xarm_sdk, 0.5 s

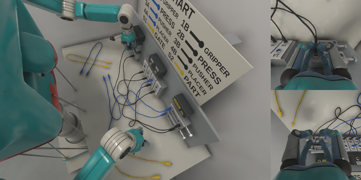R 334 -280 161, 44 1 -90, 63 71 31, 30, tips 0 -22 123, 22 0 123, 0 22 123, -22 0 123. L 498 225 152, 11 0 -99, -71 70 -8, 7, tips 0 7 121, 8 0 122, 0 -13 123, -13 0 124. Base. Camera 237 -331 764, 26 40 -88, 91 -40 9
right.set_servo_cartesian([334.4, -280.3, 160.5, 160.9, 18.0, 132.4])
right.set_gripper_position(203)
right.move_thumb(0.0, -21.5, 122.7)
right.move_index(21.6, 0.0, 122.9)
right.move_middle(0.0, 22.0, 123.4)
right.move_ring(-22.3, 0.0, 122.7)
left.set_servo_cartesian([497.6, 225.5, 151.8, -175.2, 4.4, -134.2])
left.set_gripper_position(45)
left.move_thumb(0.0, 6.9, 121.0)
left.move_index(7.8, 0.0, 121.9)
left.move_middle(0.0, -13.2, 123.4)
left.move_ring(-12.6, 0.0, 123.6)
base.move(0.0, 0.0, 0.0)

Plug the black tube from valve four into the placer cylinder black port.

right.set_gripper_position(204)
right.move_thumb(0.0, -21.8, 122.5)
right.move_index(21.7, 0.0, 122.9)
right.move_middle(0.0, 22.0, 123.6)
right.move_ring(-22.3, 0.0, 122.6)
left.set_servo_cartesian([506.4, 225.6, 152.0, -175.2, 4.5, -134.2])
left.set_gripper_position(0)
left.move_thumb(0.0, -5.4, 112.7)
left.move_index(-13.2, 0.0, 107.6)
left.move_middle(0.0, 11.6, 106.6)
left.move_ring(13.5, 0.0, 106.6)
